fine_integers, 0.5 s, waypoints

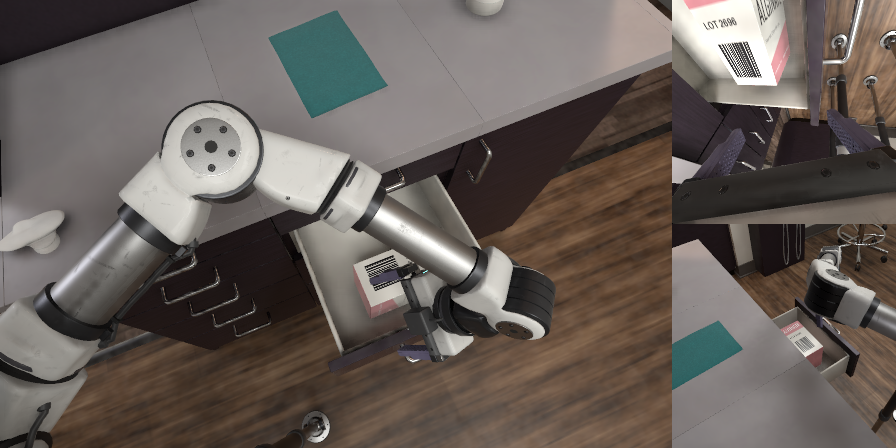R 242 -449 844, 31 50 -81, -93 0 -36, 110. Camera 149 -363 1469, 40 -9 -91, -37 -93 -7
24236,-44931,84410,-18670,16955,1443,11000

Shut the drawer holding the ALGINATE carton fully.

18253,-40637,86183,-17948,15228,-824,11000
